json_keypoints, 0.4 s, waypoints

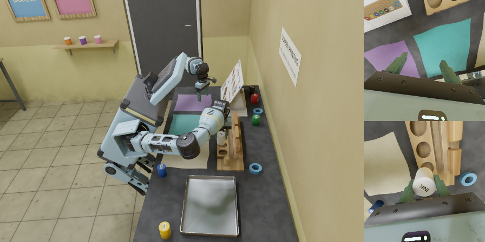R 537 -109 149, 0 1 -100, 100 0 0, 48. L 415 293 181, 0 0 -100, -50 -87 0, 84. Base. Camera 530 -1290 1112, -14 80 -58, 99 12 -9
{"right": {"points": [536.9, -109.7, 269.2, 502.6, -108.9, 149.3, 570.4, -109.1, 149.1]}, "left": {"points": [415.0, 293.2, 301.0, 388.6, 248.2, 181.2, 440.4, 337.8, 180.8]}, "base": [0.0, 0.0, 0.000]}

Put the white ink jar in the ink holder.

{"right": {"points": [546.8, -108.8, 233.2, 518.4, -109.1, 113.0, 576.3, -109.3, 113.3]}, "left": {"points": [414.8, 294.1, 300.9, 388.4, 249.0, 181.1, 440.2, 338.7, 180.7]}, "base": [0.0, 0.3, 0.000]}
